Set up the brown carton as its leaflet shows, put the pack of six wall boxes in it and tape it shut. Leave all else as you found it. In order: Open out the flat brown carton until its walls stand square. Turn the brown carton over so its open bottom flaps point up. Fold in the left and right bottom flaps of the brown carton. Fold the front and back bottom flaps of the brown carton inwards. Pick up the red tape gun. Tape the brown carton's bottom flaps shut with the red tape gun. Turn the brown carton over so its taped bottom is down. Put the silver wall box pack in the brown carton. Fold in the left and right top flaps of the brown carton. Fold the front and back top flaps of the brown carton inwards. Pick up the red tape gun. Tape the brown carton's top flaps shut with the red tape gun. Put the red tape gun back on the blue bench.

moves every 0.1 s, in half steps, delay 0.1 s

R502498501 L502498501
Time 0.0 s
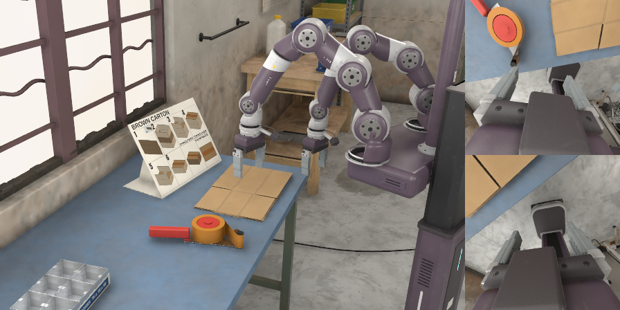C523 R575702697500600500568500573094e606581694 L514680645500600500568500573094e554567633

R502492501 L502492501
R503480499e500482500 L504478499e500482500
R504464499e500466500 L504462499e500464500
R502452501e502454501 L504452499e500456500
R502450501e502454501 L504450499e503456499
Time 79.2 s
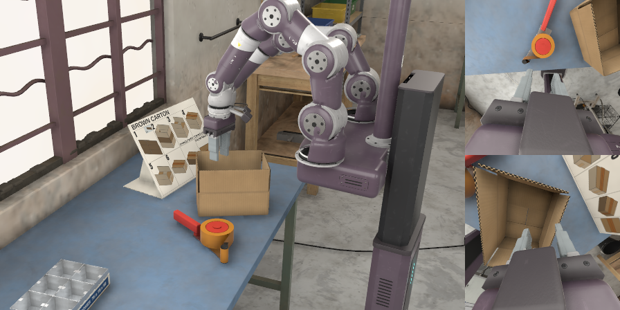C523 R488682697495600502446496584050e542579681 L490658622500600500558500581040e529548598

hold
hold
hold
R500500500
R499502502 L499500502
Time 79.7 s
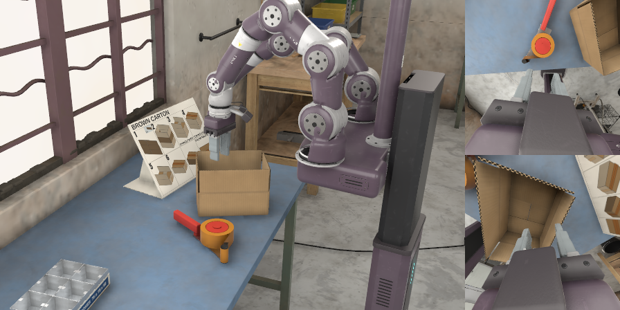C523 R489682697500600500445499583050e541581681 L491658622500600500558500581040e529548598

L499498502
hold
hold
hold
hold
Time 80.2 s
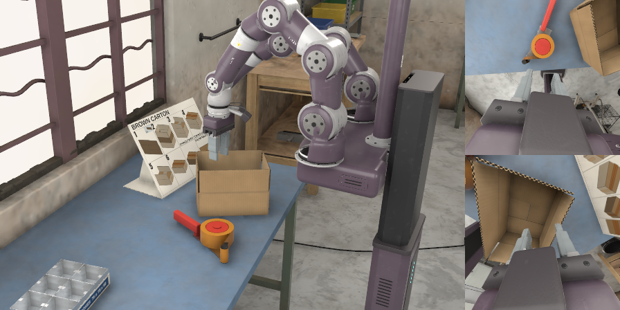C523 R488682697500600500445499583050e540581682 L490658623501600500558499581040e529548598

B501502502
B506507509
B512515520
B518523530
B522530538
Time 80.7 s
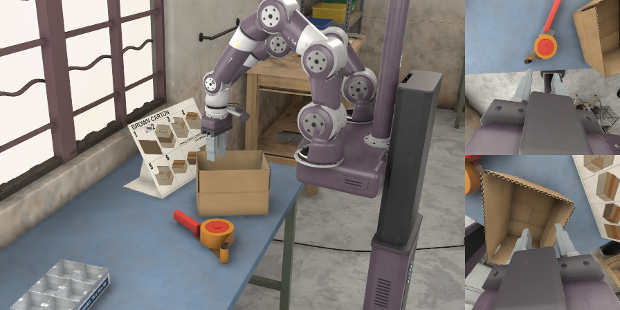C523 R483682693499600500442499582050e534582678 L487657619500600500556500583040e525548595

L496502494 B527538547
B531543554
R503498497500500500500 B534548560
B536551564
B538553566
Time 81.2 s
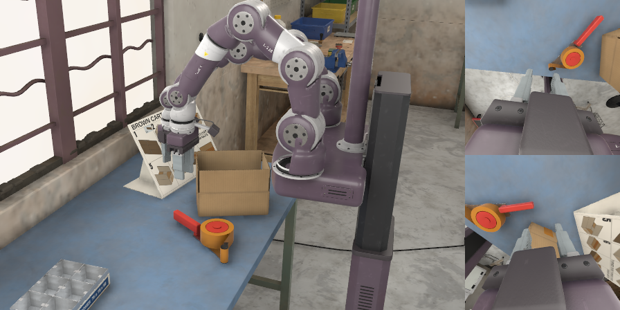C523 R446683657500600500428500569050e500582653 L464658585500600500539500592040e507548569

B539554568
B538554567
B536552564
B534548561
B532545557
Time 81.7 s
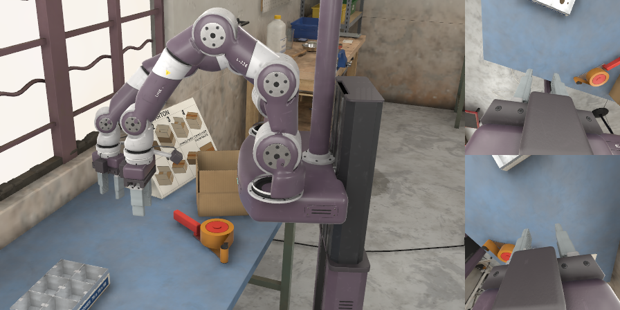C523 R409683599500600500413500549050e463581609 L444658534501600501515499599040e490548530

R503498503 B528539549
B524532540
B519525532
B513517523
B508510513
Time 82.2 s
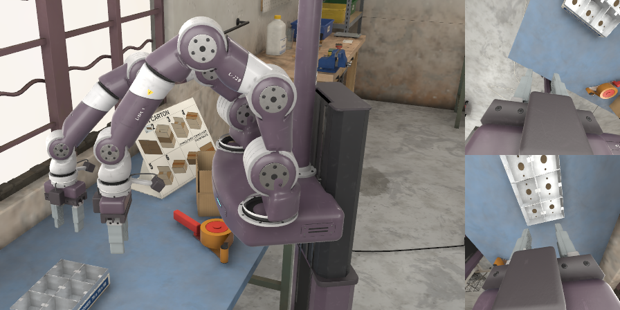C523 R393683554500600500405500532050e444581574 L439658496500600501497499600040e485548501

hold
hold
hold
hold
hold
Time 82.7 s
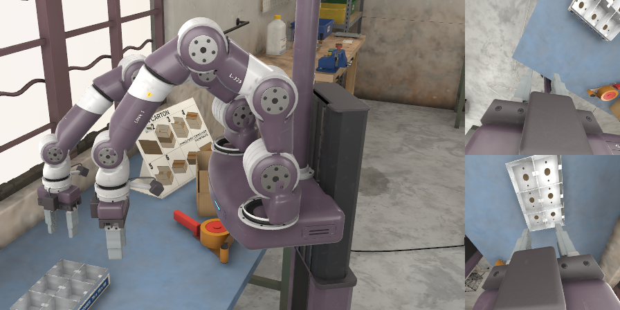C523 R391682549500600500405500530050e442581570 L440658492500600500495500600040e485548497

hold
hold
hold
R500538494
R495580484
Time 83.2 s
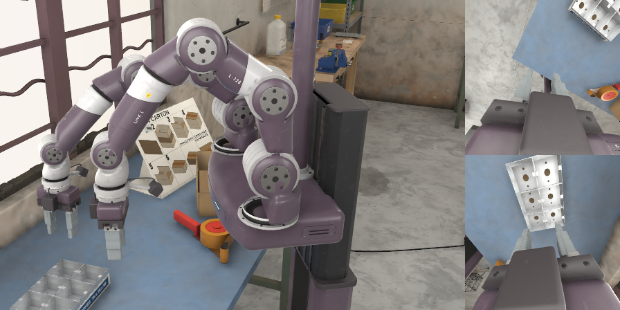C523 R391683549500600500405500530050e442581570 L439658492500600501495499600040e485548497

R494594481500498500500
R494592479
R494592479
R498592482
R499582491
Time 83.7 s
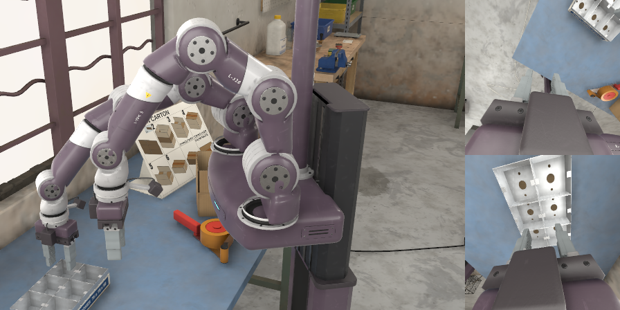C523 R389707544501600500404500529050e436602565 L439658492500600500495500600040e485548497

R499568497
R500554500
R500544500
R502528501
R502514501
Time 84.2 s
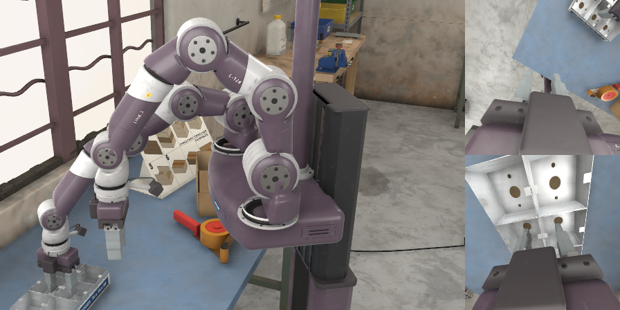C523 R389725542500600500404500529050e434620563 L439658492500600501495500600040e485548497

hold
R502500501
hold
R501498503500500500460
R501498503500500500460
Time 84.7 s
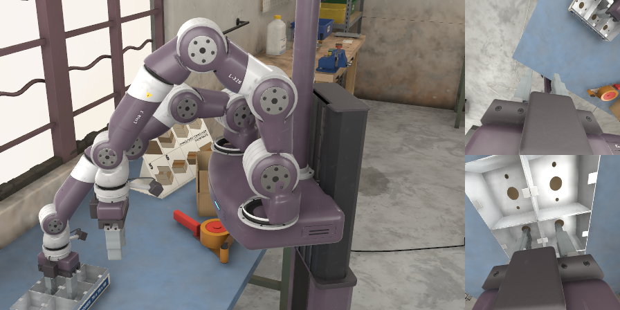C523 R389727542500600500404500529050e435622563 L439658492500600501495499600040e485548497

R502498501500500500464
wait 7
R502496501
hold
R504496501
hold
